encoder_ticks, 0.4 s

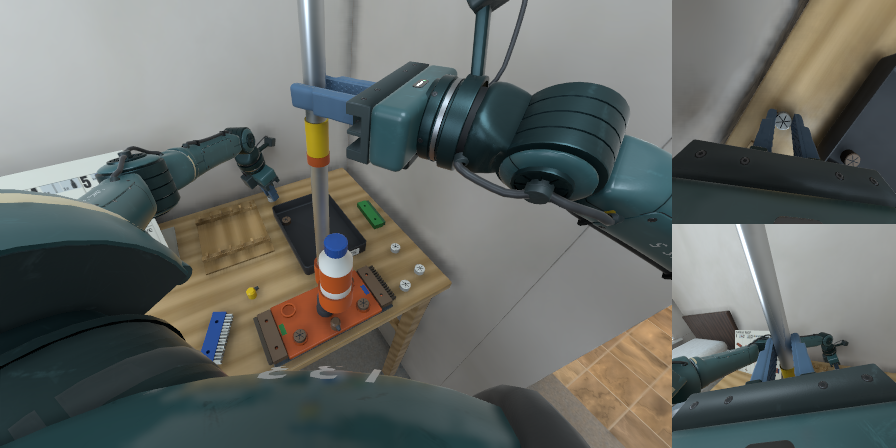R joints 77 11 -68 115 -121 28 -155, 331 211 458, 4 100 -4, 100 -4 0, 21. L joints 57 52 -63 38 86 -61 -30, 554 552 23, 27 -5 -96, -18 -98 0, 22. Torso joints 356. Base. Head 32 46. Camera 98 42 565, 59 37 -72, 52 -85 0
2927,2178,1276,3354,667,2363,289,21,2694,2636,1336,2483,3021,1358,1702,22,356,0,0,2048,2407,2569

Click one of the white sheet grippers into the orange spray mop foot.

2924,2178,1275,3353,665,2362,288,0,2699,2694,1339,2591,3015,1318,1724,0,356,0,0,2048,2407,2569
